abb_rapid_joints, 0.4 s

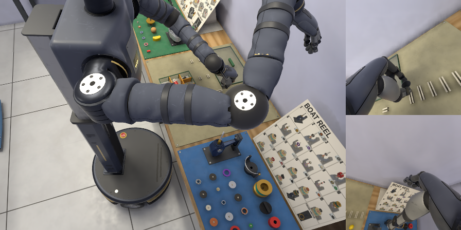R joints 101 16 -73 85 -116 97 -116, 593 -9 1282, 0 0 -100, 100 0 0, 96, tips 15 -12 123, 21 106 124, 4 106 125, -13 107 122, -28 104 102. L joints 36 35 -66 100 8 -82 87, 525 184 844, 2 1 -100, -90 -43 -2, 5, tips 15 -31 125, 16 -58 126, 7 -44 65, -10 -42 57, -22 -41 52. Torso joints 796. Base. Camera 229 -564 1764, 2 53 -85, 100 0 3
T_ROB_R: MoveAbsJ [101.1,15.5,-72.8,85.4,-115.7,96.9,-115.5], vmax, fine, tool0;
T_ROB_R: g_MoveTo 96.0;
T_ROB_R: Set_thumb [15.0,-12.0,123.1];
T_ROB_R: Set_index [21.1,105.6,124.2];
T_ROB_R: Set_middle [4.0,106.2,125.3];
T_ROB_R: Set_ring [-12.5,106.7,121.6];
T_ROB_R: Set_little [-28.1,104.4,102.2];
T_ROB_L: MoveAbsJ [35.8,35.3,-66.1,100.1,8.4,-81.9,86.6], vmax, fine, tool0;
T_ROB_L: g_MoveTo 5.1;
T_ROB_L: Set_thumb [14.8,-31.1,124.8];
T_ROB_L: Set_index [15.6,-58.3,126.3];
T_ROB_L: Set_middle [6.5,-44.1,65.2];
T_ROB_L: Set_ring [-9.6,-42.2,57.3];
T_ROB_L: Set_little [-21.8,-41.4,51.9];
Set_torso [796.3];
Set_base [0.0,0.0,0.0];

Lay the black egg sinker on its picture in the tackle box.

T_ROB_R: MoveAbsJ [101.2,15.4,-72.8,85.2,-115.7,96.9,-115.6], vmax, fine, tool0;
T_ROB_R: Set_thumb [14.9,-11.9,123.1];
T_ROB_L: MoveAbsJ [28.8,35.3,-72.4,116.5,0.4,-93.4,92.8], vmax, fine, tool0;
T_ROB_L: g_MoveTo 0.0;
T_ROB_L: Set_thumb [15.8,-40.2,122.6];
T_ROB_L: Set_index [16.5,-50.5,123.5];
T_ROB_L: Set_middle [6.4,-43.9,65.8];
T_ROB_L: Set_ring [-9.7,-42.4,57.3];
T_ROB_L: Set_little [-21.4,-41.0,52.1];
Set_torso [795.2];
Set_base [0.0,0.1,0.0];
